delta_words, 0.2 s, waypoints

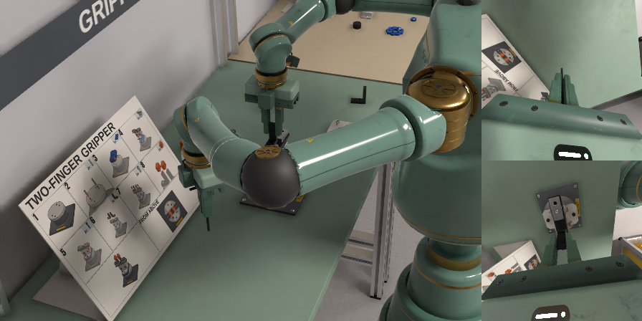R 23 880 1357, 0 100 0, 92 0 -38, 17. L -120 908 1115, 0 100 0, 40 0 -92, 4. Base. Camera 1923, -3 58 81, 100 6 0

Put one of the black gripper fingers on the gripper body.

R down 5 cw 1 close 17 L right 0 ccw 1 close 4 B500499500
